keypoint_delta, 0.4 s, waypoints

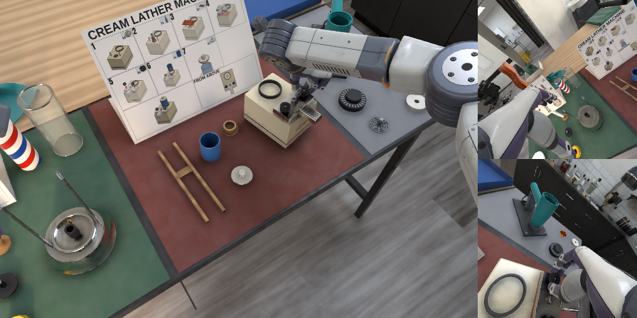R 161 659 629, 0 100 0, 86 0 51, 16, tips 15 31 124, 24 61 125, 6 62 125, -10 43 56, -22 42 51. L -309 385 202, 0 100 0, 54 0 -84, 96, tips 15 12 123, 21 -106 124, 4 -106 125, -13 -107 122, -28 -104 102. Camera 794, 0 84 54, 100 0 0

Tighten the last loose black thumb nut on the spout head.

R500501501509500513489500486t503514496i499493498m500492497r500500500l500500500 L499501500501499501501499501
